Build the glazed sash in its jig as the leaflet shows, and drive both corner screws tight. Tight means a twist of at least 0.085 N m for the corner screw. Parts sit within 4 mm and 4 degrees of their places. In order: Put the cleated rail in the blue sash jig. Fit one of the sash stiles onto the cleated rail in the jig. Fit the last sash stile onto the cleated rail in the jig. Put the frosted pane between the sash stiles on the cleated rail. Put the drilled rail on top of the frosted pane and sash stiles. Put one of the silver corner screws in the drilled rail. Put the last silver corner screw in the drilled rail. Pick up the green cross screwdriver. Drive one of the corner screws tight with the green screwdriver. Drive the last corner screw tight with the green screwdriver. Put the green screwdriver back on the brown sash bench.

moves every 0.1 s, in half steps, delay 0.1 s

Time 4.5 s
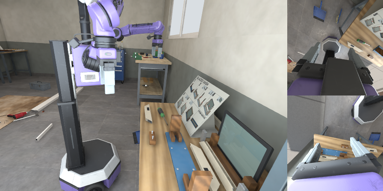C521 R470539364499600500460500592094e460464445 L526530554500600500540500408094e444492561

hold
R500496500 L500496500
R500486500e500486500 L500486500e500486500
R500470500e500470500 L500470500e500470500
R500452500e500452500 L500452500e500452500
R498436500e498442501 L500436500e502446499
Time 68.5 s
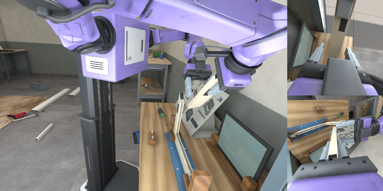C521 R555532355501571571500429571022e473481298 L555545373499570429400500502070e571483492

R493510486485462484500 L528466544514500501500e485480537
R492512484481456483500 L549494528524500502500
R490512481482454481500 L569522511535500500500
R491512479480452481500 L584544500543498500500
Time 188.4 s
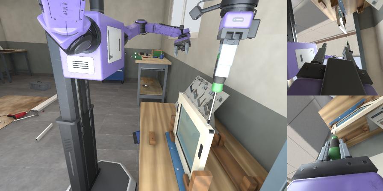C521 R550517339499600500546501589030e474468305 L554516466478552417584467457055e492475548

R501510496500666500500e491460518
R501510496500666500500e491458520
R501510496500656500500e490458522
R499508496e492472517
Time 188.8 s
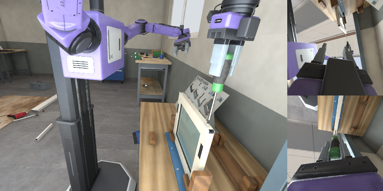C521 R551517338499600501597500525030e473462308 L554516466478552417584466457055e492475548

R499506496500550500500e496488507
R501496496500496500500
R503488495500460502500
R503486497500422502500e506516491
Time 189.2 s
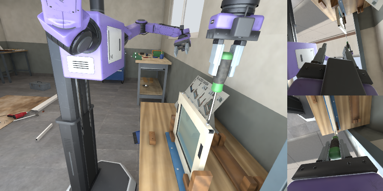C521 R551517338500600502600500497030e471459310 L555516466478552417584467457055e492475548

R502486499500386500500e508528485
R500490502498360500500e509538480
R498496501500344500500e510542478
R500498502500340500500
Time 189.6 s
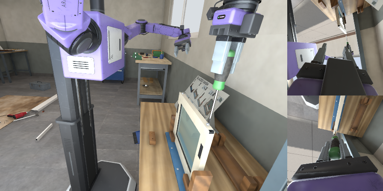C521 R551515338499600501587501550030e472462308 L555516466478552417584467457055e492475548

R500500500500338500500
R500500502500336500500e508540483
R500500502500336500500
R500498502500336500500
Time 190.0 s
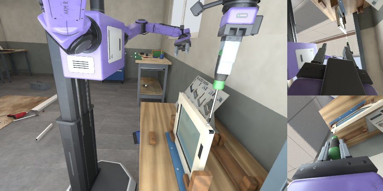C521 R551515338499600500522501597030e474467306 L555516465478552417584467457055e492475548

R500498500500336500500e507540487
R500498500500336500500
R500500498500336500500
R500500498500336500500e507536489
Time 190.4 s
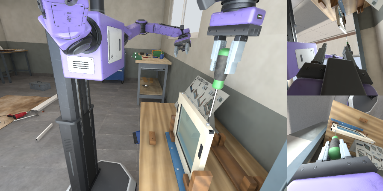C521 R550515338499600499442500582030e475473304 L555516466478552417584467457055e492475548

R500500500500338500500
R500500500500336500500
R498500500500336500500e508534494
R498500500500336500500
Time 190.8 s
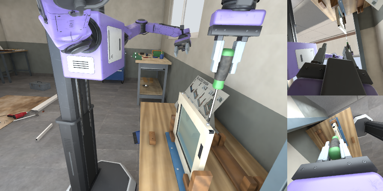C521 R550515338500600499401500512030e476478302 L555516465478552417584467457055e492475548

R498500500500336500500
R498500500500336498500e509536496
R499500498500336500500
R498500500500336500500
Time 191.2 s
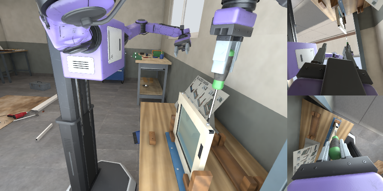C521 R550515337501600499425501434030e477483302 L555516466478552417584467457055e492475548

R500498500500344500500
R500498500500382500500e508526500
hold
hold
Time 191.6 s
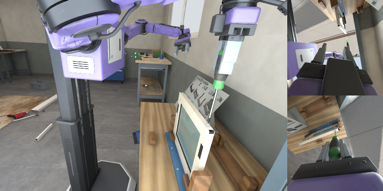C521 R550515337501600500489500401030e479487302 L555516466478552417584467457055e492475548

R500500500500488500500
hold
hold
hold
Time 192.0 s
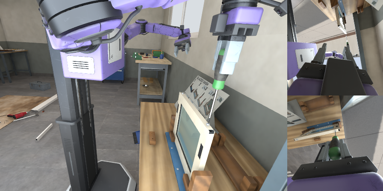C521 R550515337501600500498500400030e479488302 L555516466478552417584467457055e492475548

R500506500500486500500
R500512500500472500500
R500518500500472500500
R500520502500488500500
R498516501500536500500
